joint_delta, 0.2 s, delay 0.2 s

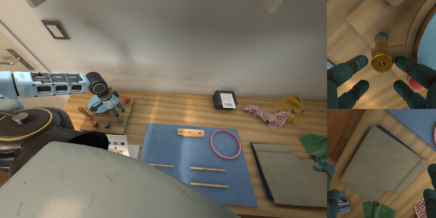R joints 58 95 -62 113 91 -85 -41, 378 -440 282, 0 0 -100, 50 87 1, 112, tips 19 -66 131, 19 66 131, -19 66 131, -19 -66 131. L joints 70 102 -103 122 74 -55 -83, 309 427 140, 8 -2 -100, 30 95 0, 33, tips 18 25 131, 19 -25 131, -19 -25 131, -19 25 131. Torso joints 807. Base. Head 29 57. Camera 113 33 714, 47 26 -84, 48 -88 0

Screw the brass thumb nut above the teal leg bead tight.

Ri500500500m500500500r500500500 L495501504501485496661499t500501500i500500500m500500501r500500500 B500500500 E500499
